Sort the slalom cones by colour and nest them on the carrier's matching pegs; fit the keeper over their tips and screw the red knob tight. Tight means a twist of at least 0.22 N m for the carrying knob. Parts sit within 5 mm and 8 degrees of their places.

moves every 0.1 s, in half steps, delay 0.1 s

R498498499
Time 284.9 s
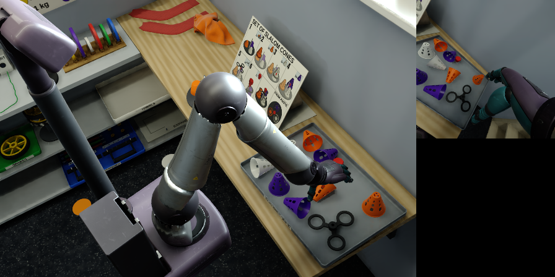C549 R544784440500600500579500561096t515488623i521606624m504606625r487607622l472604602e485654410

hold
Ri501500500r500489501l500498501
Ri502500500m501500500r500458494l502476507
Ri502500500m502500500r502437467l506446496
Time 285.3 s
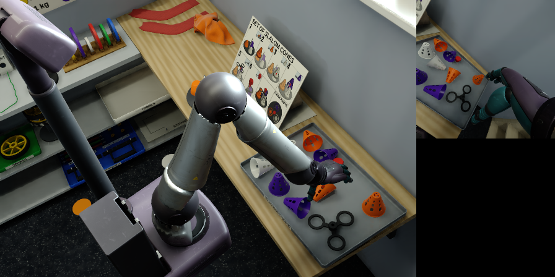C549 R544784440500600500579500561096t515488623i522605624m504606625r487590622l472598605e485654410

Rm502500500r503449447l507439468
Rr502477457l505461455
Rl501489465
Rr500500496l500501484
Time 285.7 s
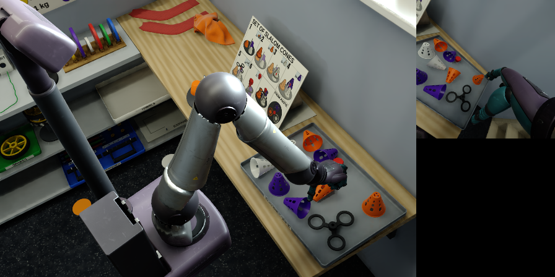C549 R544784440500600500579500561096t515488623i523606624m506606625r490540571l479538566e485654410

Rt500501500i501499500m500499500r500501495
R500502500t500512501i500485501m500488500l501500497
R504506501498500499500i500485501
R515512508497500497500t500514501i500487500m500488500r500500499
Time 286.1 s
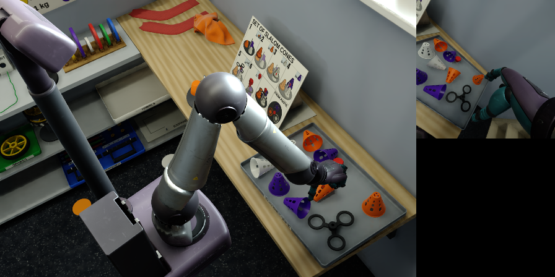C549 R545785440500600500579500561083t515497624i523593625m506597625r490541567l479539560e486655411

R525520514495502496500t500505500i500496500m500495500
R538530520492502493500t500505500i500498500m500495500
R548540524491504492500t500503500i500498500m500499500
R559548530488504489500t500508500i500496500m500497500r500500498l500501498
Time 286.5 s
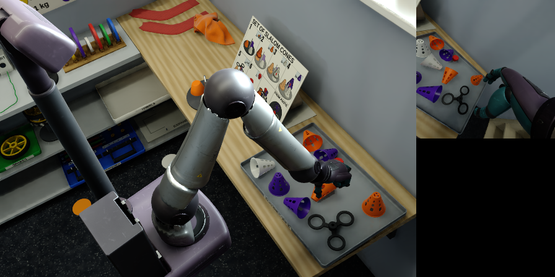C549 R551790443503600496580500560070t515504624i523588625m506590625r490540566l479539560e491659418

R567556535485504490500t500503500i500499500r500500499l500500499
R575560539484504488500t500499500i500501500r500500501
R579562540484504488500r500500501l500500501
R579562540485506487500
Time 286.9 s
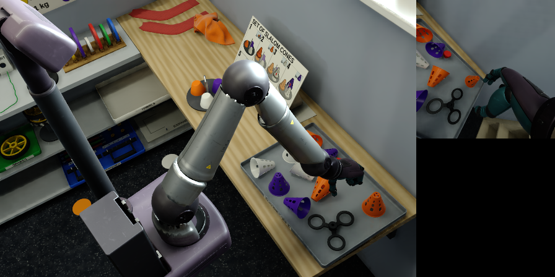C549 R564800449508599487582501558067t515506624i523587625m506589625r490540566l479539559e499670435

R579560540485506487500i500501500
R576562538485504487500
R573562538486504488500
R569566534488504489500
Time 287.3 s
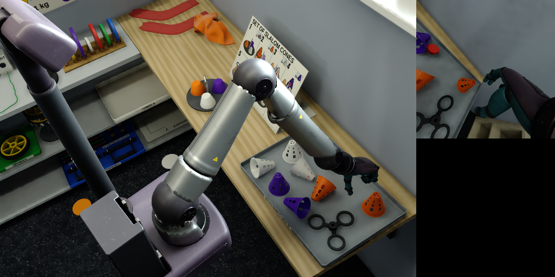C549 R578811455514596478583501555068t515505624i523588625m506589625r490540566l478539560e503685451

R563566529489504491500
R551564521491502492500
R541556514
R529546509
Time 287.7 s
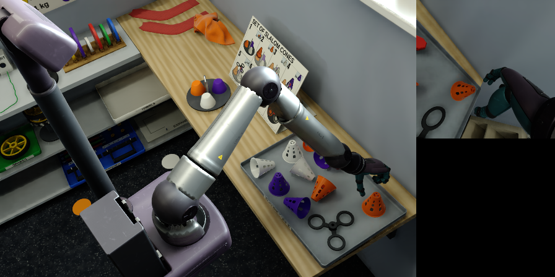C549 R587822460518594472584500554068t515505624i523588625m506589625r490540566l478539560e505700460

R520538504498500499500
R513528501
R508518499
R506510500
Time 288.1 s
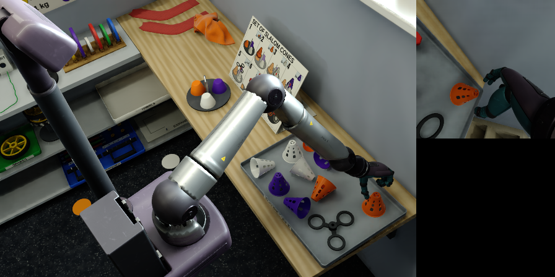C549 R591828461518594471584501554068t515505624i523588625m506589625r490540566l478539560e507707461

hold
hold
R498498499
hold
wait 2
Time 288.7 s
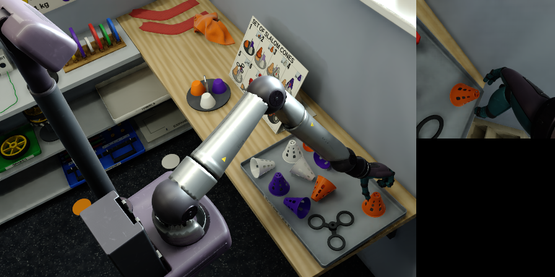C549 R591828461518594471584500554068t515505624i523588625m506589625r490540566l478539560e508707461

hold
R498498496
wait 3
R498502499
R498506499
R498516499
R500524497
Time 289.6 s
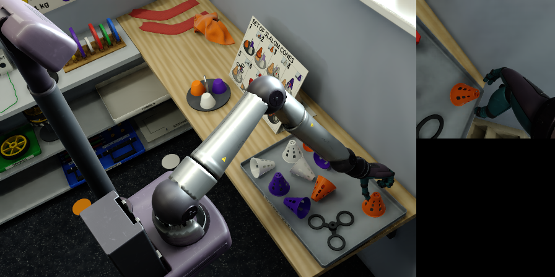C549 R591829461518594471584500554068t515505624i523588625m506589625r490540566l478539560e508708462

R500534497
R500538500
R500536500
R498532499
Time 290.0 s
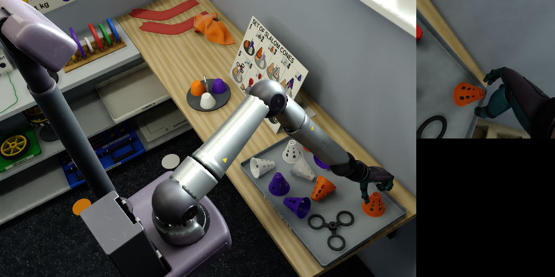C549 R591835461518594471584500554068t515505624i523588625m506589625r490540566l478539560e509714463

R500522497
R500516497
hold
hold
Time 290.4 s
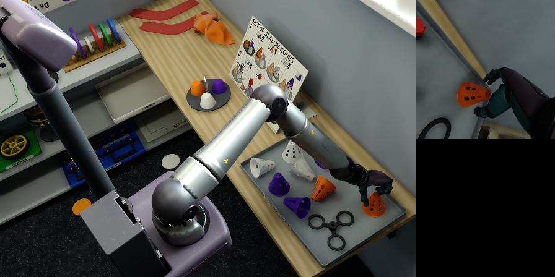C549 R591839461518594471584500554068t515505624i523588625m506589625r490540566l478539560e509718464

hold
Rt500505500i500495500m500495500
hold
Rt500505500i500495500m500495500
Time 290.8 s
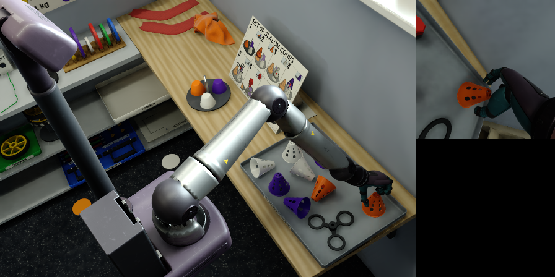C549 R591839461518594471584500554061t515509624i523585625m506585625r490540566l478539560e509718464

Rt500504500i500495500m500495500
Rt500504500i500495500m500495500
Rt500504500i500495500m500495500
Rt500504500i500495500m500495500
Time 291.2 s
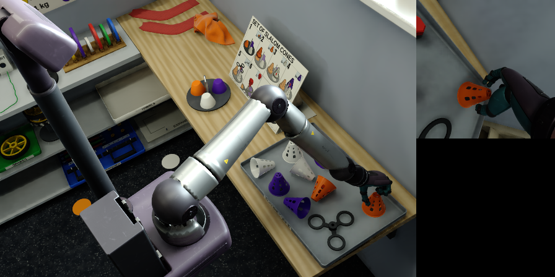C549 R591839461518594471584500554051t515513624i523579625m506579625r490540566l478539560e509718464

Rt500504500i500495500m500495500
Rt500504500i500495500m500495500
Rt500504500i500495500m500495500
Rt500504500i500495500m500495500
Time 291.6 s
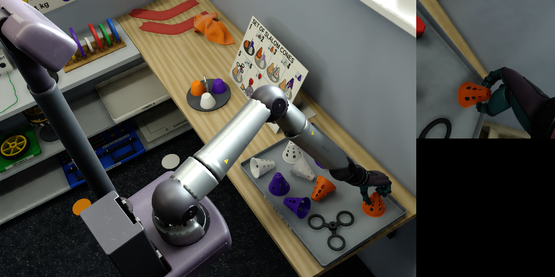C549 R591839461518594471584500554040t515518624i523573625m506573625r490540566l478539560e509718464

Rt500504500i500495500m500495500
Rt500504500i500495500m500495500
Rt500499500i501500500m500495500
Ri500501500m500495500
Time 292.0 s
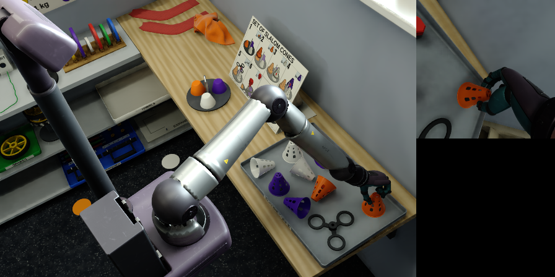C549 R591839461518594471584500554034t515520625i524569626m506567626r490540566l478539560e509718464

Rm500497500
Rt500508499i499496499m500499499r500500499
Rt501513498i499493499m500498498r500500497l501500497
Rt500509499i500496499m500499499
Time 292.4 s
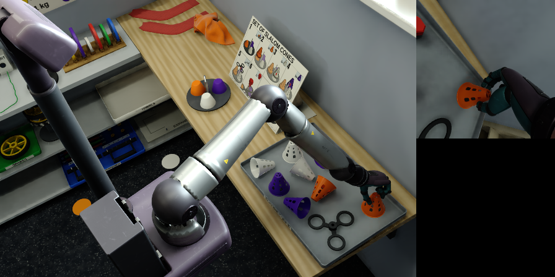C549 R591839461518594471584500554032t515520624i523569625m506566625r490540565l479539559e509718464

Ri500496499m500497499r500500497
Rt500508499i500495499r500500497l500500498
Rt501509498l500500498
Rr500500497l501501498
Rm500496498r500500497l501501498
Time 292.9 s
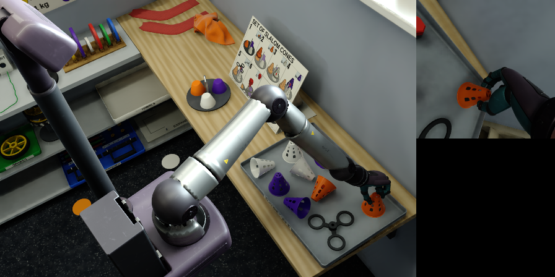C549 R591839461518594471584500554032t515521624i524569625m506566625r490540561l479540555e509718464

Rt501509499i499494499l500501498
Rt501510499r500501497l500500498
Rm500496499l500500498
R498496499t501511498l500501498
R498490499r500501499
